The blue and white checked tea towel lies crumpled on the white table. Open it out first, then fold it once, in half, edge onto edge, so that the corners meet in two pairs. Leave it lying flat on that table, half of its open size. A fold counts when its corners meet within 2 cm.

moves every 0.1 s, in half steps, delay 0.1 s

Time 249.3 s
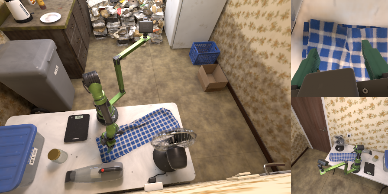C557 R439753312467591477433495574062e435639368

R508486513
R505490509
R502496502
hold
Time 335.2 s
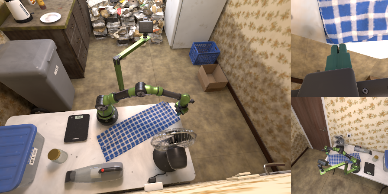C557 R574757377502600497441503581002e498678380

R496538497
R498544500
R500542500
R500534500
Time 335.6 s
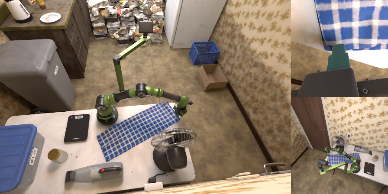C557 R573766377502600498439503579000e500681380

R500524498
R501512490
R503502478
R502502470
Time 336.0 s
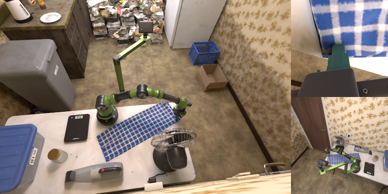C557 R574769375502600498439503579000e500683379

R504502470500500500510
R505502478
R506502485498498500520
R506502489
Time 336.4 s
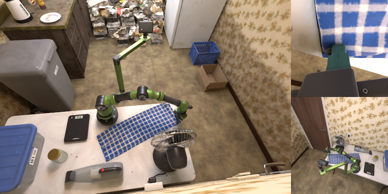C557 R575769371502600498439503579006e501684377

R505504491500500500500
hold
R501496496
R500468498
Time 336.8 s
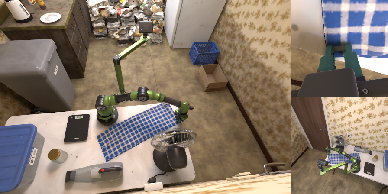C557 R576769369502600498439503579020e502685376

R502436502500500500513
R501426510500504500500
R498436514502508500532
R497448520502512502500
